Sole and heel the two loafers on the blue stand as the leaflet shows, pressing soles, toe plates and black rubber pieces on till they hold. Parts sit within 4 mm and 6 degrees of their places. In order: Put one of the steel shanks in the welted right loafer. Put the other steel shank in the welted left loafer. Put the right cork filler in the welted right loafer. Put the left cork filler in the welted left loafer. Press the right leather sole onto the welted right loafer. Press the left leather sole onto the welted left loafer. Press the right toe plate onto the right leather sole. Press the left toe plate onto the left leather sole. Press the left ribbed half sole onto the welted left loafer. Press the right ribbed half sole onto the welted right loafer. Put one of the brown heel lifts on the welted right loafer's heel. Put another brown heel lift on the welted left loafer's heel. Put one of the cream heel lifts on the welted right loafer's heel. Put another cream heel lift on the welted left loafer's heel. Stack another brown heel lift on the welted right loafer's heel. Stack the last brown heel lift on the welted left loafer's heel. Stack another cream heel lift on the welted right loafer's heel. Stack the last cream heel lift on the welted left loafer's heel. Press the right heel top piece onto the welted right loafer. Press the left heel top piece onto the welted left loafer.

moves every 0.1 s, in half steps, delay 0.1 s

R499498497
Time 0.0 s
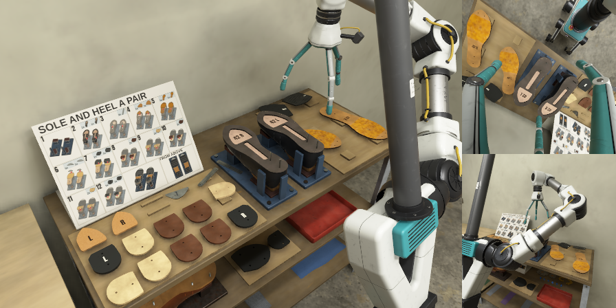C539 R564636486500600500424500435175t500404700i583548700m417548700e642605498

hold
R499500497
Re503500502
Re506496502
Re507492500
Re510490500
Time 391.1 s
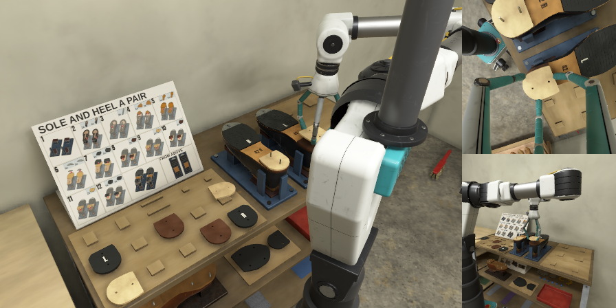C539 R567667480500600501529499596069t500460699i535521699m464521699e655584472

hold
R499498498
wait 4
R498498497
hold
hold
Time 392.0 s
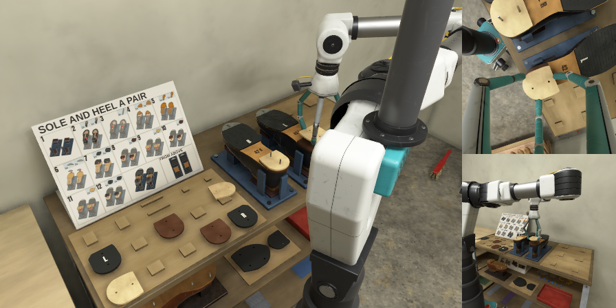C539 R567667480500600501529499596069t500460699i536521699m464521699e655584472

hold
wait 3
R498500497
R498504497
R499508498
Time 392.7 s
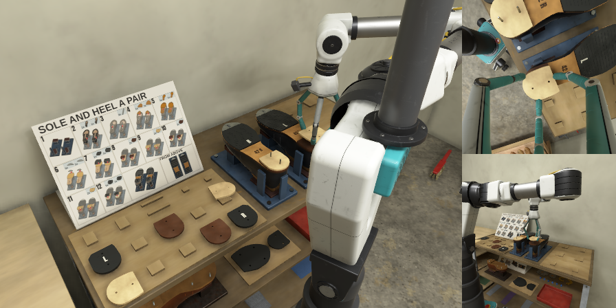C539 R566667480500600501529499596069t500460699i536521699m464521699e654584473

R499508498
R500510497
R500510497
R500510497
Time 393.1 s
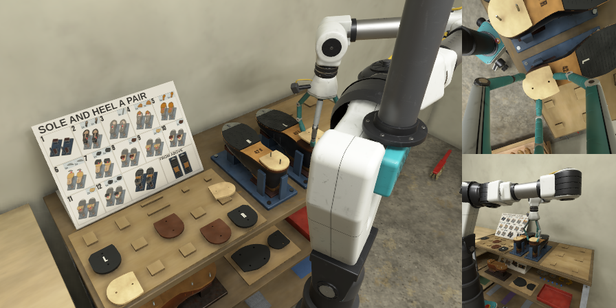C539 R566669480500600501529499596069t500460699i536521699m464521699e654584473

R499510498
R498510497
R498510497
R500510497
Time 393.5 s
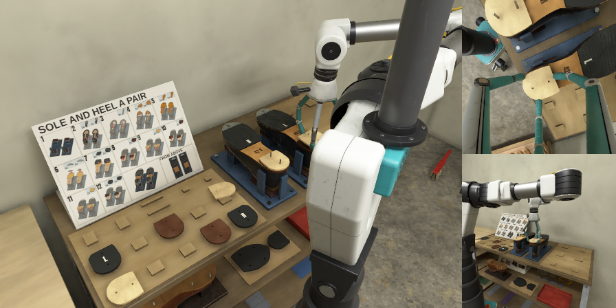C539 R566671480500600501529499596069t500460699i536521699m464521699e654584473

R500510497
R500510497
R499510498
hold
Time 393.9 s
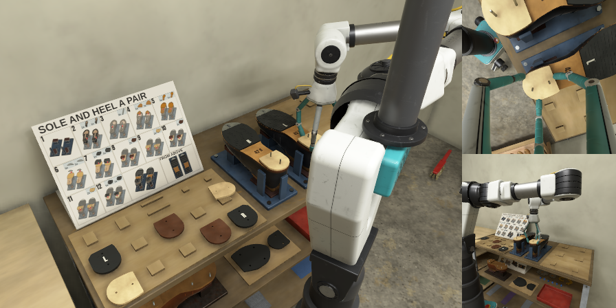C539 R566673480500600501529499596069t500460699i536521699m464521699e654584474

hold
R500500497
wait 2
Rt500513498i483488497m517490497
Rt500504499i494496499m506497499
Rt500499500i501500500m499500500
Rt500499500i501501500m499500500
R499498496t500499500i501501500m498501500
Rt500498500i501501500m498501500e508506494
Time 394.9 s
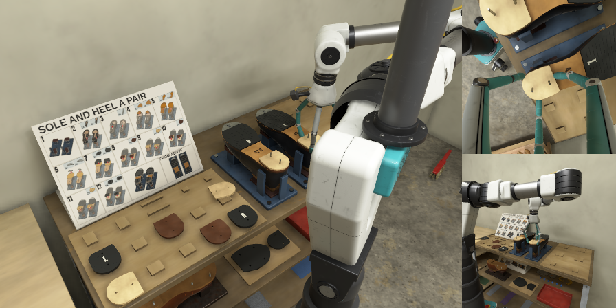C539 R566674480500600501529499596074t500458699i538522699m463522699e653584474

Rt500494500i504502500m495503500
R499498498t500492500i507504500m494503500
Ri505502500
Rt500497501
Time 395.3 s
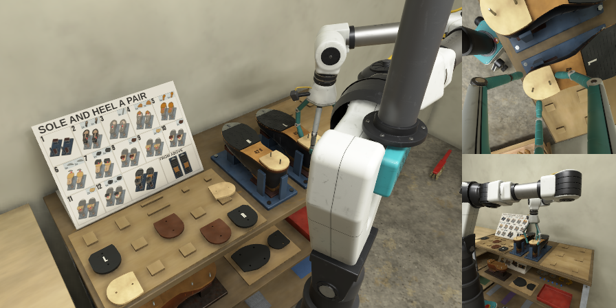C539 R567674480500600501529499596087t500451699i543525699m457525699e654585474

hold
hold
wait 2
R491476489
R478454479
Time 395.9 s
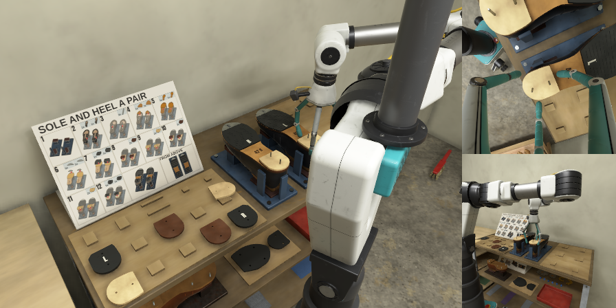C539 R566673480500600501529499596089t500449700i544525699m456525699e653585474

R454440457498502501500
R431440437
R412452419500504500500
R399468409500506500500
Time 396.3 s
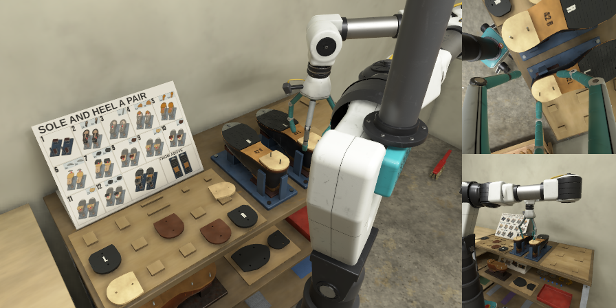C539 R556664471499600501530499595089t500449700i544525699m456525699e643588484

R392486404500508500500
R390498401500510500500
R391508400498510501500e298550579
R393514399498510501500e291544554
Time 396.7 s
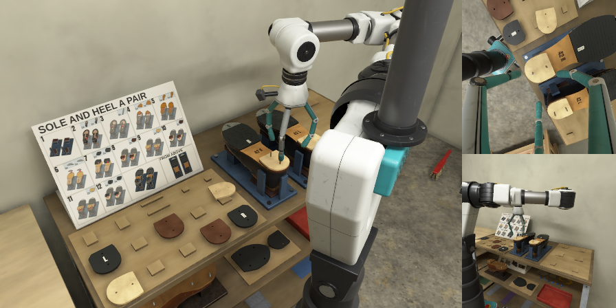C539 R537663454499600501535499594089t500449700i544525699m456525699e609598503

R394518400498508501500e295540531
R394522400500508500500e299540512
R394528400498508501500
R397534400498508501500
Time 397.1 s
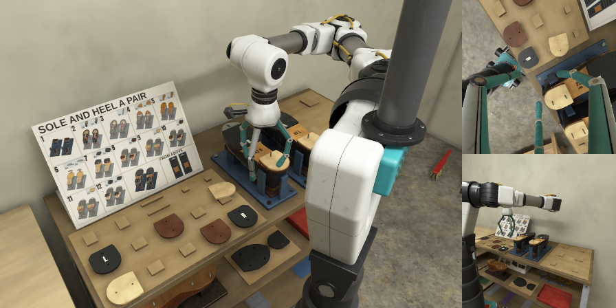C539 R519667438500600501540499592089t500449700i544525699m456525699e571605507

R403546406498508501500
R409556413500508500500
R421562425
R432566436500504503500
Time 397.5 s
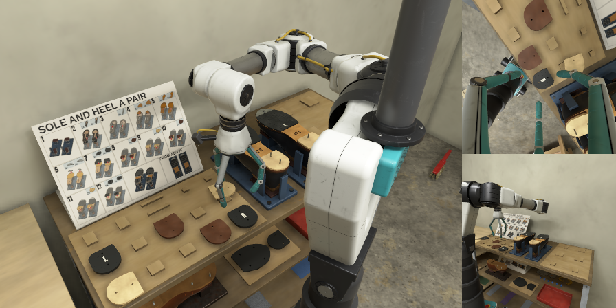C539 R502676423501600501544499590089t500449700i544525699m456525699e544614499

R452564451500504503500
R469558466
R484538482
R493518491
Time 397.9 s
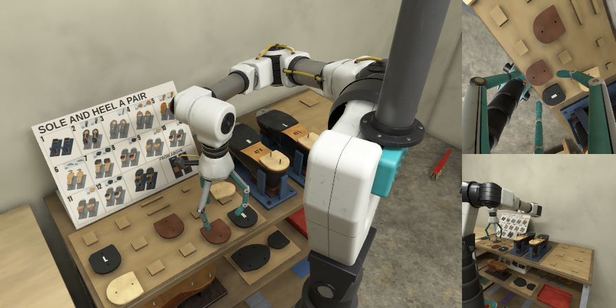C539 R495686417500600501546499589089t500449700i544525699m456525699e537619494

hold
hold
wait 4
R503498498
hold
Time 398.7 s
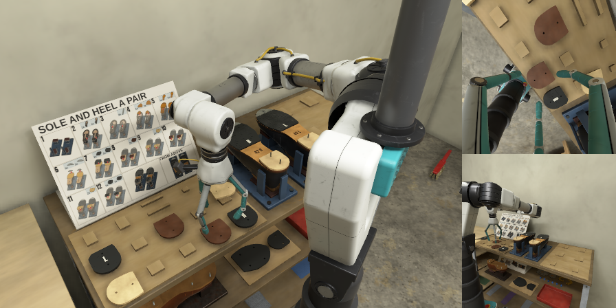C539 R495687416499600500546500589089t500449700i544525699m456525699e537621493

hold
R500500497
hold
hold
R500520497
